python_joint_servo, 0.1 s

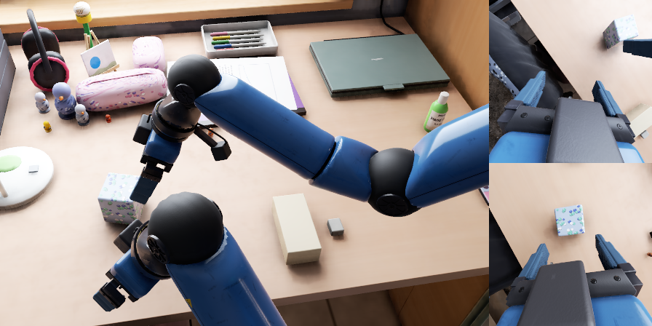R joints -16 33 81 5 -90 -14, 686 -46 877, 36 21 -91, 50 -86 0, 93. L joints -11 8 123 -5 -101 9, 552 122 912, 50 0 -87, 0 -100 0, 94. Torso joints 611. Camera 232 330 1512, 38 -57 -73, -82 -58 2
right.servo_j([-0.281, 0.572, 1.416, 0.082, -1.567, -0.236])
right.gripper.move(0.093)
left.servo_j([-0.193, 0.142, 2.147, -0.080, -1.755, 0.160])
left.gripper.move(0.094)
torso.move(0.611)

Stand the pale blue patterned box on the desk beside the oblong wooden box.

right.servo_j([-0.304, 0.696, 1.189, 0.056, -1.449, -0.191])
left.servo_j([-0.194, 0.142, 2.148, -0.080, -1.755, 0.160])
